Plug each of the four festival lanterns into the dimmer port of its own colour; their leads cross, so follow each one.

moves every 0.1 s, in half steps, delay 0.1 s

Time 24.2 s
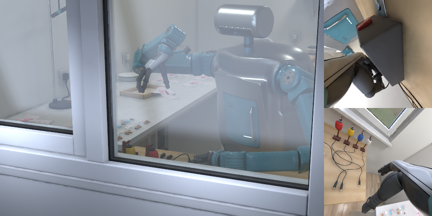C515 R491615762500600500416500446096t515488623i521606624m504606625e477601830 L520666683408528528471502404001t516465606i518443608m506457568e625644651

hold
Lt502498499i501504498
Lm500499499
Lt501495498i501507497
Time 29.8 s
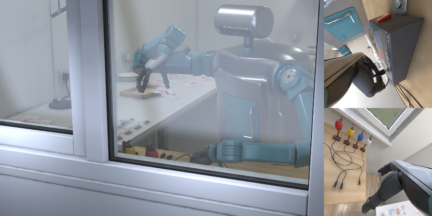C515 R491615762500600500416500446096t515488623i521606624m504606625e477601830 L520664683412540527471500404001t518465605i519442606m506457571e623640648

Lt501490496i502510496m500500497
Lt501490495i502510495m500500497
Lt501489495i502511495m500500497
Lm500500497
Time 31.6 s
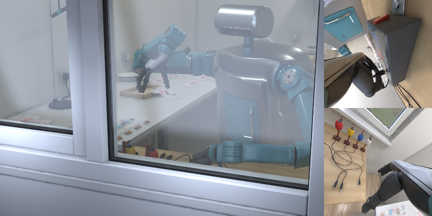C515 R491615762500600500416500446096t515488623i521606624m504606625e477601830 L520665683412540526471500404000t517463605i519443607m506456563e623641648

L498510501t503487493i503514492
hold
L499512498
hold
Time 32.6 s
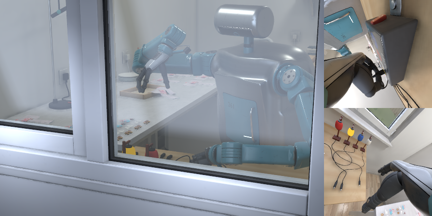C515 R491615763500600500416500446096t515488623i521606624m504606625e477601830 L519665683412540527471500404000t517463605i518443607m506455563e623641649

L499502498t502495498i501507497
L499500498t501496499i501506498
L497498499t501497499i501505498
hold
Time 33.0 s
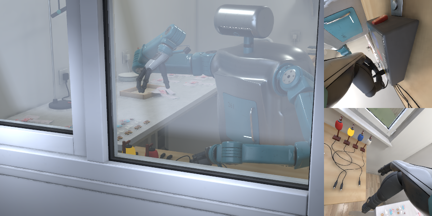C515 R491615762500600500416500446096t515488623i521606624m504606625e477601830 L520665682413541527471500404000t518464605i518443608m506455563e623641648

Lt501497499i501504498
Lt500498499
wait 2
L498498501m500500501
L498496501
L498496501
hold
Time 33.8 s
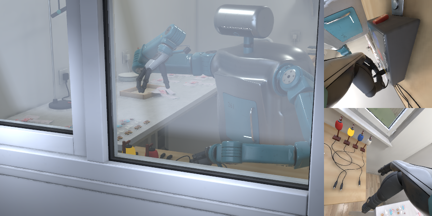C515 R491615762500600500416500446096t515488623i521606624m504606625e477601830 L520665683413541527471500404001t518465606i519442608m506455563e623641648

hold
Lm500501501
Lt500499500i500502499
L500498500t499500500i500501500m500499500
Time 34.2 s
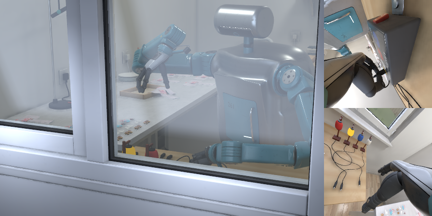C515 R491615762500600500416500446096t515488623i521606624m504606625e477601830 L519664683412540527471500404001t519465606i519442608m506455564e623641648

Lt500501500i500499500m500499499
L500500500t500502500i500498500
Lt500503501i500497500
Lt500504501i500497499
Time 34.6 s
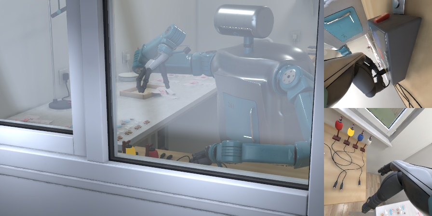C515 R491615762500600500416500446096t515488623i521606624m504606625e477601830 L519664683412540527471500404004t519467606i519441608m506454563e623641648

Lt499505500i499494500m500501504
Lm500502507
Lm500502507
Lm500501506
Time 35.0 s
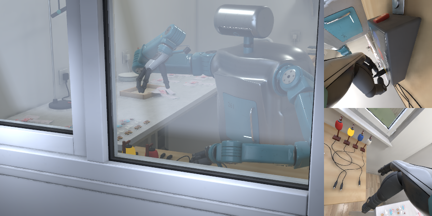C515 R491615762500600500416500446096t515488623i521606624m504606625e477601830 L519664683412540527471500404011t518472606i518435608m506456568e623641648

Lm500500504
L500502500m500500503
L508496498
L517484495m500500501
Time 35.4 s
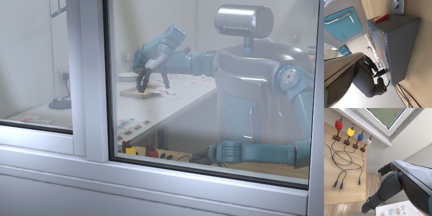C515 R491615762500600500416500446096t515488623i521606624m504606625e477601830 L519664683412540527471500404012t518472606i518434608m506457573e623641648

L525476492e525476488
L527472491
L520478491
L511488496
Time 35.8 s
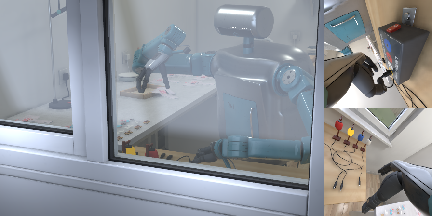C515 R491615762500600500416500446096t515488623i521606624m504606625e477601830 L524659681412540526471500404012t518472606i518434608m506457574e627637646

hold
hold
hold
L502494512505492490500t499501500i499499500
L503488522508484481500t499502500i499498500
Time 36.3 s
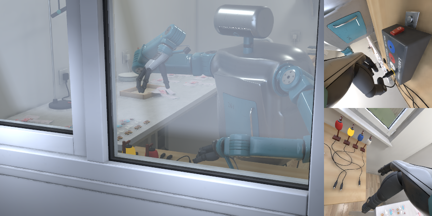C515 R491615762500600500416500446096t515488623i521606624m504606625e477601830 L525659681412540527471500404012t518472606i518434608m506457574e628636646

L505484528509482476500
L505486528511482475500t500502500i500498500
L505484528511482475500
L505486530511482475500t500502500i500498500
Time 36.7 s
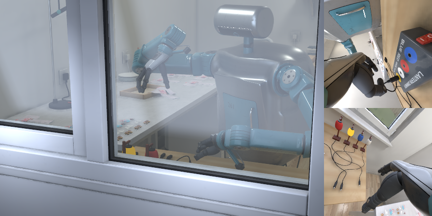C515 R491615762500600500416500446096t515488623i521606624m504606625e477601830 L526656686417552519484510402014t517474606i517432608m506457574e630633645

L503486530511482475500
L503486528511482475500t500502500i500498500
L503486528510482474500
L501484529510482474500t500502500i500498499
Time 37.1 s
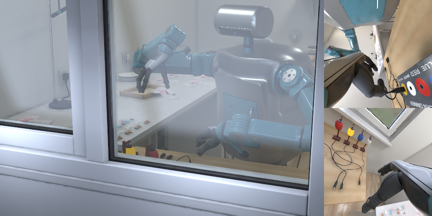C515 R491615762500600500416500446096t515488623i521606624m504606625e477601830 L527654692425565513499519402017t517476606i517430608m506457574e629629643

L501484529511482475500
L502486527511482475500t499502500i499498500e479484492
L502486525511482475500
L500484525511482475500t500502500i500498500
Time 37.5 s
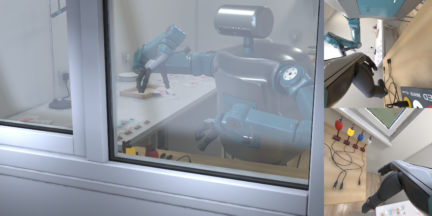C515 R491615762500600500416500446096t515488623i521606624m504606625e477601830 L528651697437577509516525404020t517478606i517428607m506457574e625626641

L500484527511482475500i500499500
L503486528510482474500t500502500i500498500
L505486528510482474500
L500488527511482475500t500502500i500498500
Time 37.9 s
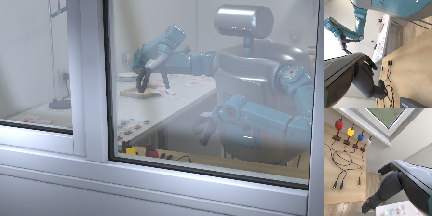C515 R491615762500600500416500446096t515488623i521606624m504606625e477601830 L529648703451587508533527410023t517480606i517427607m506457574e619625640

L488506529511482475500t500501500
L475526533510480474500t500502500i500498500
L467534534510480474500
L467534534510480474500t499502501i499498500
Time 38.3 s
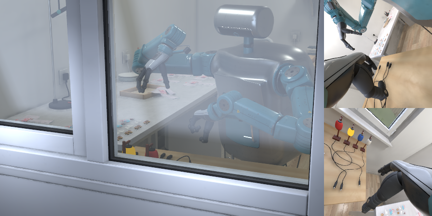C515 R491615762500600500416500446096t515488623i521606624m504606625e477601830 L527650709467594509550526418026t517481606i517425608m506457574e609627641

L467534534511480475500
L467534536511480475500t499502501i499498500
L467534534511482475500t500501500i500499500
L469534533510482474500t500502501i500498501
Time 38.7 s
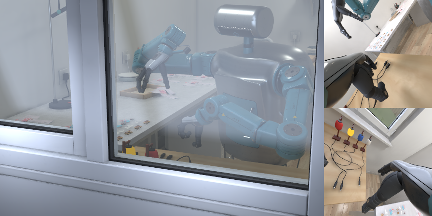C515 R491615762500600500416500446096t515488623i521606624m504606625e477601830 L520657716483598513566521428029t516483607i516423608m506457574e597632646

L469534533510480474500i500499501
L469534535511480475500t500502502i500498502
L467536536511480475500
L465536534511480475500t499502502i499498502
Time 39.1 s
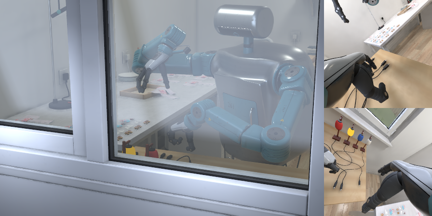C515 R491615762500600500416500446096t515488623i521606624m504606625e477601830 L514665724500598520578513439032t516485608i516421609m506457574e586637653

L465536534511482475500i499499502
L468534531509482476500
L481522521506488486500
hold
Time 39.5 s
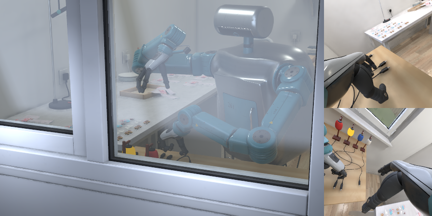C515 R491615762500600500416500446096t515488623i521606624m504606625e477601830 L508672731515595529587501451035t515487610i515419611m506457574e578641661

L500500500
hold
hold
L501516497e503498497
